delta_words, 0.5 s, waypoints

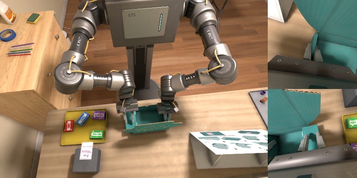R -49 838 274, 8 84 -54, -99 1 -14, 26. L 170 899 290, 6 84 -54, -99 0 -12, 9. Base. Camera 1775, -3 87 49, 100 3 0

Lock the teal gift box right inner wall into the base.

R left 53 up 38 near 54 cw 1 close 17 L left 1 tipaway 0 close 9 B500500500
